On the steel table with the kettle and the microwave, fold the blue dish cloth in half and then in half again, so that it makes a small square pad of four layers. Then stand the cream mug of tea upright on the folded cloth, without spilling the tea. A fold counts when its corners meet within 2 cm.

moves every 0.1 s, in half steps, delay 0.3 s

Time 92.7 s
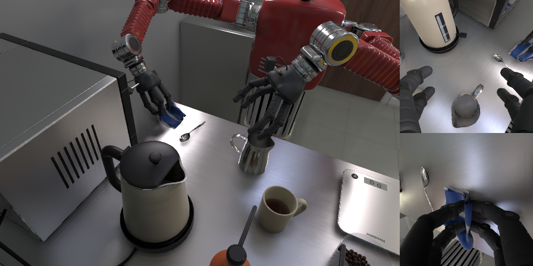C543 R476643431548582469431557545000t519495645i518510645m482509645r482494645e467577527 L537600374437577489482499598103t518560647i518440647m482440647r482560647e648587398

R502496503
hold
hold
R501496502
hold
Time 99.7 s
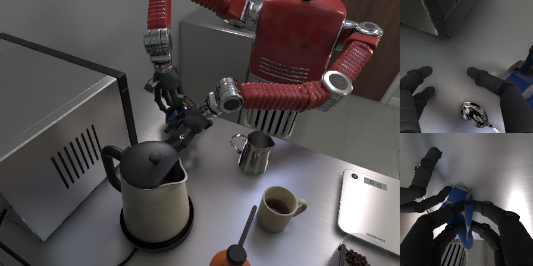C543 R485639427512599492418514555000t519495645i518511645m482509645r482494645e480554509 L486644400430572505510503599051t518508646i518440647m482440647r482560647e606608416

R491518507e491516502
R491516507e494510502
R495510507e496506501
Re498502501
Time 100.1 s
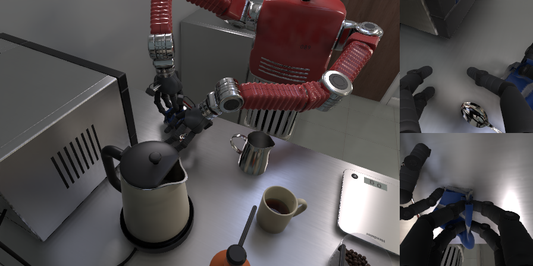C543 R483644428509599494417511555000t519495645i518511645m482509645r482494645e479557509 L486644400430572505510503599051t518508646i518440647m482440647r482560647e606608416

hold
hold
L506496498
L513486494
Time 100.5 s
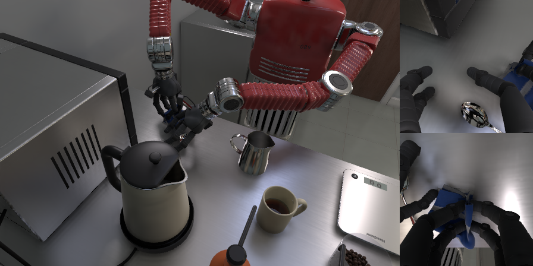C543 R482645429509599494417511555000t519495645i518511645m482509645r482494645e479558509 L486644400430572505510503599051t518508646i518440647m482440647r482560647e606608416

L519470492
L521456494
L523446494
L523442497
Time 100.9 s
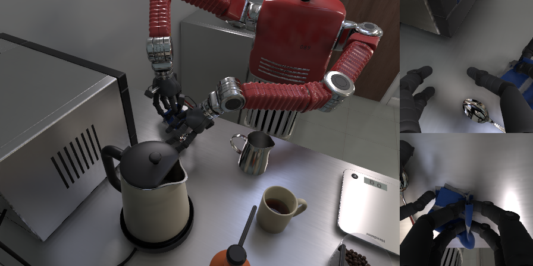C543 R482645428509599494417511555000t519495645i518511645m482509645r482494645e479558509 L488641399431572504510504599051t518508646i518440647m482440647r482562647e609607414

L523444494
L519456498
L512472498
hold
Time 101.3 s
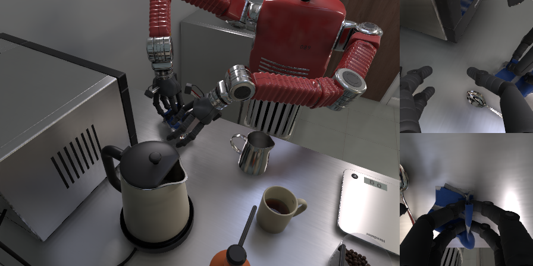C543 R482644429509599494417511555000t519495645i518511645m482509645r482494645e479558509 L493630397431572504510504599051t518508646i518440647m482440647r482562647e613602410

hold
hold
R498496501496500495500
R498496501493500491500
R497498505488500482500
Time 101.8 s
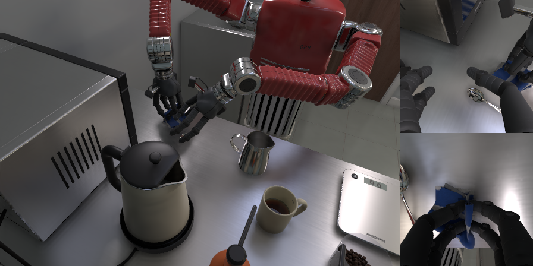C543 R482645429509599494417511555000t519495645i518511645m482509645r482494645e479558509 L494627397431572504510504599051t518508646i518440647m482440647r482562647e614600409

R497498505484500474500
R497498505483500473500
R495496504480500472500
R495496504479500471500
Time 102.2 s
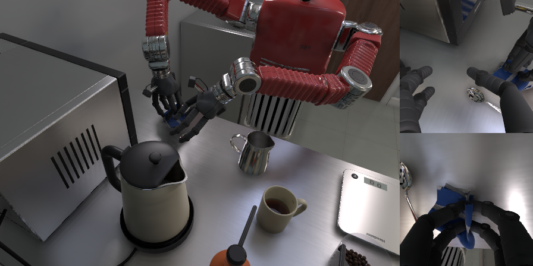C543 R482644429521597486419525553000t519495645i518510645m482509645r482494645e474563515 L494627397431572504510504599051t518508646i518440647m482440647r482562647e614600409

R497496505480500472500
R497498505484500474500e487526526
R498498504484500477500e492514516
R498498501489500483500
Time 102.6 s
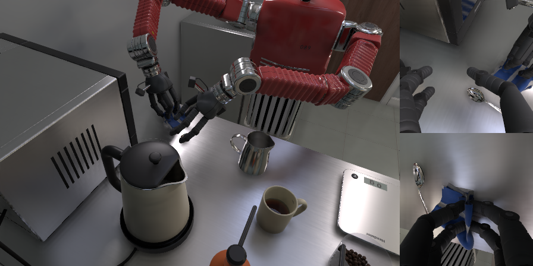C543 R482644429538589475426546549000t519495645i518510645m482509645r482494645e469571523 L494627397431572504510504599051t518508646i518440647m482440647r482562647e614600409

R500498503493500491500
R500496503496500495500e500500503
hold
hold
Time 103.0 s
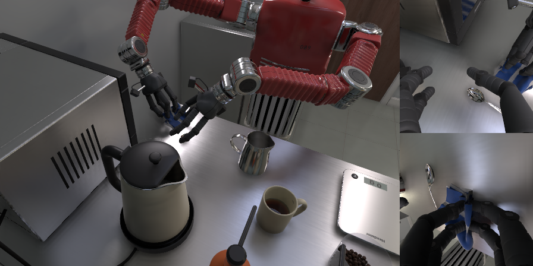C543 R481644429550580467433560544000t519494645i518510645m482509645r482494645e468574526 L494627397431572504510504599051t518508646i518440647m482440647r482562647e614600409

R501498502
hold
hold
R501496502t500528481i500460472m500461472r500539470
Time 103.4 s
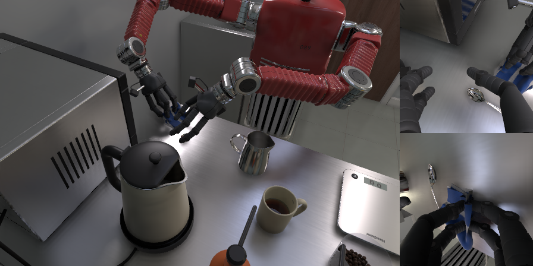C543 R481644429551579466434562543000t519494645i518510645m482509645r482494645e468573526 L494627397431572504510504599051t518508646i518440647m482440647r482562647e614600409

Rt500510493i500480489m500481489r500518488
R501494502t500486500i500507500m500508500r500490499
Rt500479501i500518502m500519502r500479501
R501494502t500478502i500522503m500522503r500476502
R501494502t500488501i500514502m500514502r500484502
R501494502t500497500i500505500m500505500r500495500
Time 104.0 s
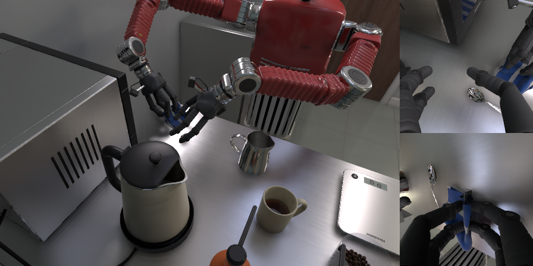C543 R481643429551579466434562543026t519478646i518520646m482520646r482481646e468573526 L494627397431572504510504599051t518508646i518440647m482440647r482562647e614600409

R500494503t500501500
R491488507r500501500
R484480512
R481476515m500499500
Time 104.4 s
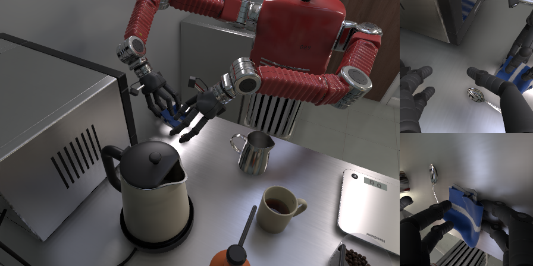C543 R481643429551579466434562543041t519471647i518528646m482528647r482471646e468573526 L494627397431572504510504599051t518508646i518440647m482440647r482562647e614600409

R483472514
R483466511
R484460512
R484450512
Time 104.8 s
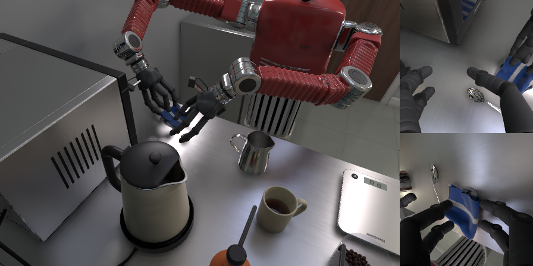C543 R477638432551579466434562543040t519472647i518528646m482528647r482472646e468572529 L494627397431572504510504599051t518508646i518440647m482440647r482562647e614600409

R486442511
R489448509
R493460508
R497476505
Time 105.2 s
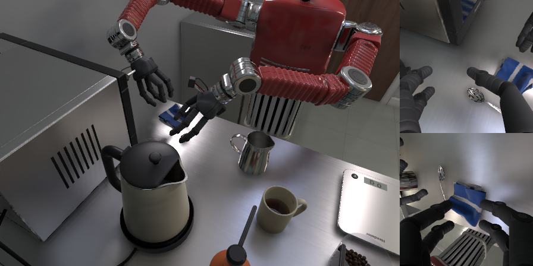C543 R474629434551579466434562543040t519472647i518528646m482528647r482472646e469569531 L494627397431572504510504599051t518508646i518440647m482440647r482562647e614600409

R500490503
hold
hold
R503500495502504506500 L519486492500498500500t500529501i500522500m500522500r500476500
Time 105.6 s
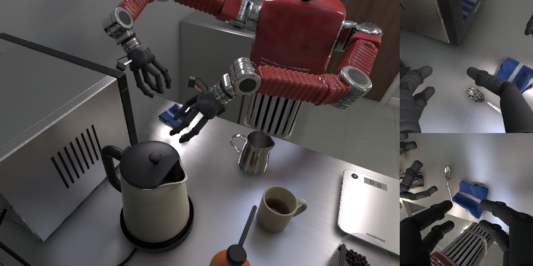C543 R473624435551579466434562543040t519472647i518528646m482528647r482472646e469567532 L494627397431572504510504599051t518508646i518440647m482440647r482562647e614600409

R505502491506506513500 L539474479500494500500t500533500i500518500m500518500r500480500
R510504484509510521500 L562460463500492500500t500530499i500510499m500510499r500489499
R512510480513514526500 L574452458502492499500t500518499i500496500m500496500r500503500
R511512476512516528500 L582446455502490499500t500513500i500491500m500491500r500509500
R513510474512516531500 L582450455502490499500t500511500i500489500m500489500r500511500
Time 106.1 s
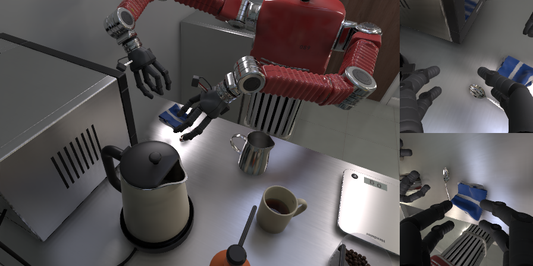C543 R473625433545583467432556547040t519472647i518529646m482528647r482472646e470564530 L499624394431572502507504600063t518536647i518457647m482456647r482544647e621599406

R513510474512516531500e529458459 L581448454502490499500t500510500i500489500m500489500r500511500
R513510474512516531500e529466456 L581450454502490499500t500508500i500491500m500492500r500508500
R511514476514516530500e528474452 L580456449502490499500
R511512476514516530500e530478448 L579466442503490500500
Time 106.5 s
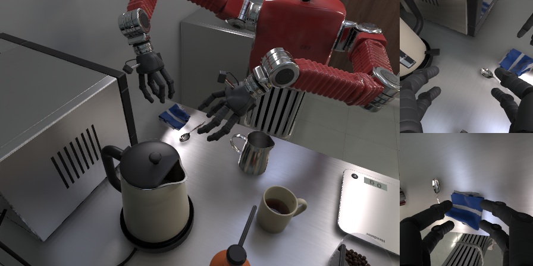C543 R475628427520594472428533561040t519472647i518529646m482528647r482472646e476554523 L518612382431572497499503600094t518555647i518445647m482445647r482555647e636594400

R513510474511516530500e532482447 L574478433502492499500
R514512476512516531500e529494443 L571492425502492499500
R513512477512514528500e514518448 L563502419500490500500
R511510478510514525500e498538456 L561512416500490500500
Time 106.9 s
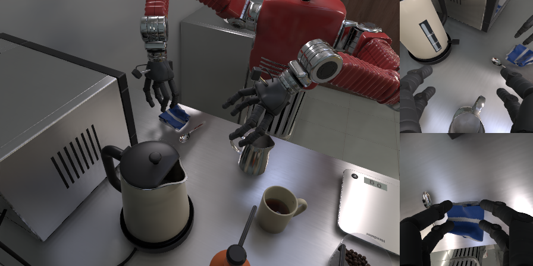C543 R477631422499598480431514571040t519472647i518529646m482528647r482472646e482550511 L533606371431572493492502600104t518560647i518440647m482441647r482559647e648592397

R506508485507510518500e492540468 L558518415502490499500
R504502492503506510500e495528478 L555518418502492499500
R503500498e497516490 L556518419502492499500
Re498506497 L551516423500492500500
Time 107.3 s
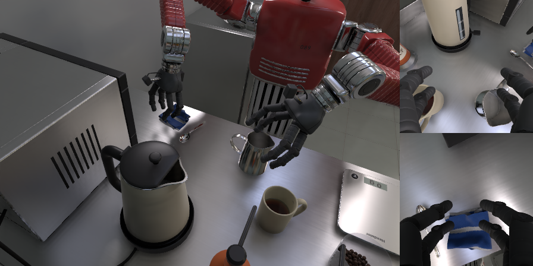C543 R478634417477597490438494578040t519472647i518529646m482528647r482472646e483555502 L548608351432573489485501599104t518560647i518440647m482441647r482559647e654593397

R500496503500500500500 L541512442500492500500
L527506463
L513500482
L505498493
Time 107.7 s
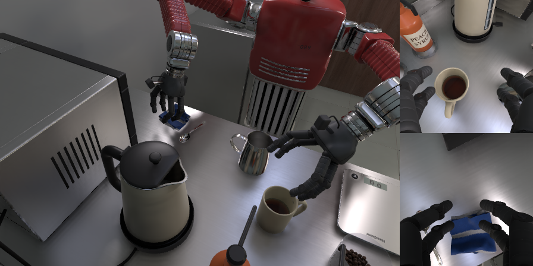C543 R479635416475596490439492579040t519472647i518529646m482528647r482472646e483557501 L558612336433573487480500598104t518560647i518440647m482441647r482559647e655594397

hold
hold
R503514500
R502532499
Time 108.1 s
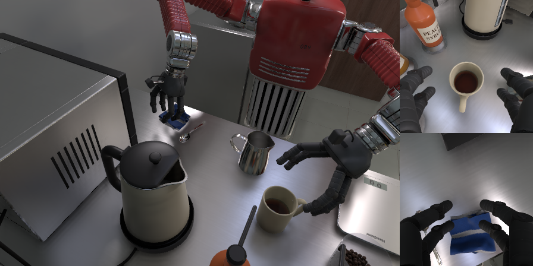C543 R478635417475596491439492579040t519472647i518529646m482528647r482472646e483557501 L560613332433573486479500598104t518560647i518440647m482441647r482559647e654593397

R500536500
R501528502
R502522503e495516497
R501518502
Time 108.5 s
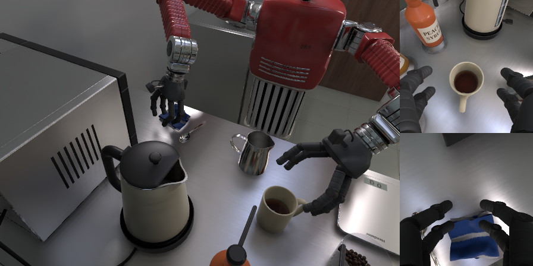C543 R478641416475596491439492579040t519472647i518529646m482528647r482472646e483559500 L560613332433573486479500598104t518560647i518440647m482441647r482559647e655593397

R498514501
R501512502
R502508503
hold
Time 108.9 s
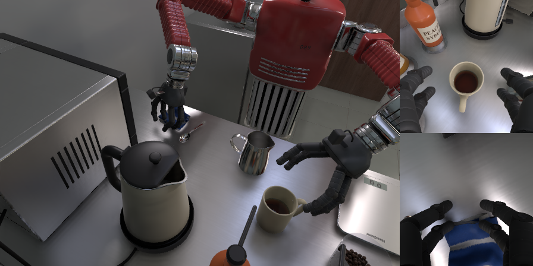C543 R478645416475596490439492579040t519472647i518529646m482528647r482472646e482562499 L560613332433573486479500598104t518560647i518440647m482441647r482559647e655594396

Rr500499501
hold
Rt500498500i500502500m500503500r500496502
Rt500495500i500505500m500507500r500491502
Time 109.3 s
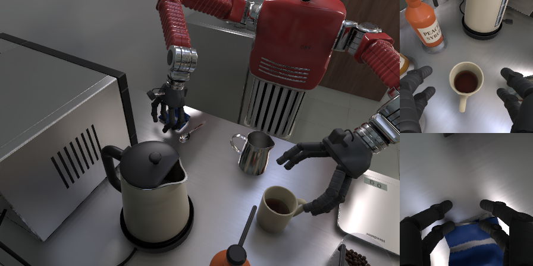C543 R479645416475596490439493579040t519472647i518529646m482528647r482473646e482562499 L560613332433573486479500598104t518560647i518440647m482441647r482559647e655594396

Rt500491500i500508500m500511500r500486502
Ri500507500m500511500r500484501
Rm500509500r500482501
Rm500502500r500482501
Rm500498500r500484501
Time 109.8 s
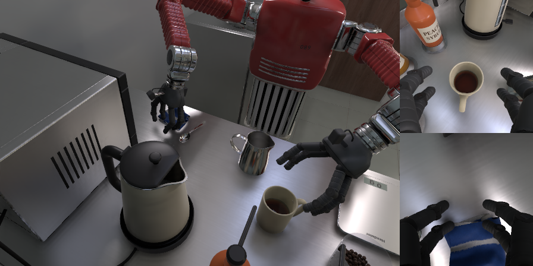C543 R478645416475596490439493579055t519464647i518535646m482537647r482470646e482562499 L560613332433573486479500598104t518560647i518440647m482441647r482559647e655594396

Rm500497500r500485502
hold
Rr500487502
hold
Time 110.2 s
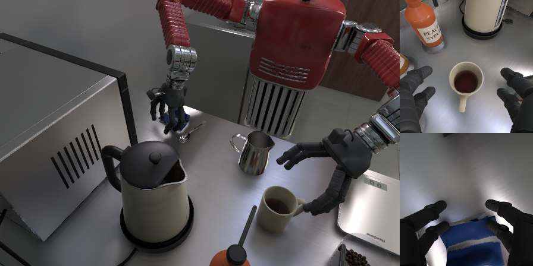C543 R478645416476596490439493579058t519463647i518537646m482538647r482462646e482562499 L560613332433573486479500598104t518560647i518440647m482441647r482559647e655594396

R501506502
R501492502r500489502
R502476503
R504464505r500496501
R505460509r500508499
R503474507r500511499
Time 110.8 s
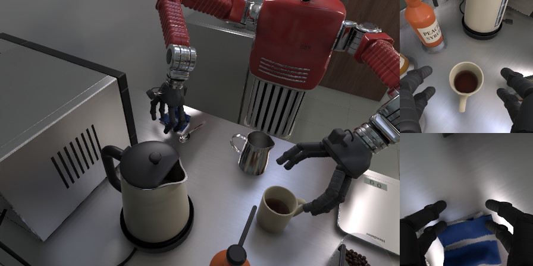C543 R478644416476597490439493579058t519463647i518537646m482538647r482453648e482561500 L560613332433573486479500598104t518560647i518440647m482441647r482559647e654594396

hold
hold
hold
R501498502496494501500t500498500i500502500m500501500r500499499
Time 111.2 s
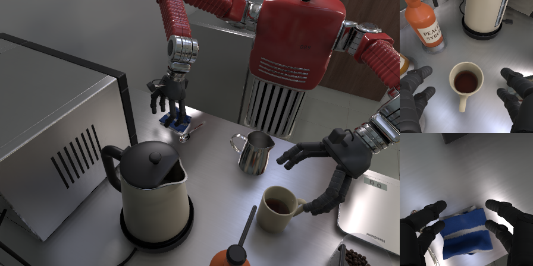C543 R479638417475596490439492579058t519463647i518537646m482538647r482460647e483558501 L560613332433573486479500598104t518560647i518440647m482441647r482559647e655594396

R502500499493488501500t500494500i500506500m500505500r500495499
R500504497491484502500t500491500i500509500m500508500r500492500e484512518
R500506497488480502500t500490500i500511500m500511500r500490500
R500506497487478500500t500490500i500511500m500511500r500489500
